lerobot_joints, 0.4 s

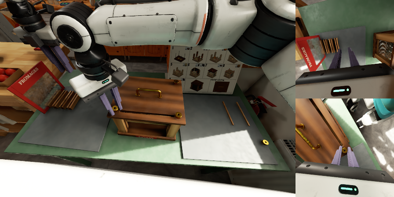R joints 104 -12 -92 82 104 -87 45, 341 145 211, 0 0 -100, -75 66 0, 22. L joints 118 57 -116 80 -75 90 19, 506 411 237, 1 0 -100, -1 -100 0, 27. Torso joints 405. Base. Head 6 53. Camera 144 7 546, 60 6 -80, 10 -99 0
{"right_j1.pos": 103.8, "right_j2.pos": -12.4, "right_j3.pos": -92.0, "right_j4.pos": 81.7, "right_j5.pos": 104.0, "right_j6.pos": -87.2, "right_j7.pos": 44.8, "right_grip.pos": 17, "left_j1.pos": 117.9, "left_j2.pos": 57.3, "left_j3.pos": -116.0, "left_j4.pos": 79.8, "left_j5.pos": -75.2, "left_j6.pos": 90.3, "left_j7.pos": 18.7, "left_grip.pos": 21, "t1.pos": 404.9, "forward.pos": 0.0, "left.pos": 0.0, "turn_left.pos": 0.0, "pan.pos": 5.7, "tilt.pos": 52.7}

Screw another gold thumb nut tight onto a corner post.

{"right_j1.pos": 106.8, "right_j2.pos": -12.6, "right_j3.pos": -95.2, "right_j4.pos": 81.5, "right_j5.pos": 107.7, "right_j6.pos": -83.9, "right_j7.pos": 92.3, "right_grip.pos": 12, "left_j1.pos": 117.8, "left_j2.pos": 57.3, "left_j3.pos": -116.0, "left_j4.pos": 79.8, "left_j5.pos": -75.2, "left_j6.pos": 90.3, "left_j7.pos": 18.7, "left_grip.pos": 21, "t1.pos": 405.5, "forward.pos": 0.0, "left.pos": 0.0, "turn_left.pos": 0.0, "pan.pos": 5.7, "tilt.pos": 52.7}
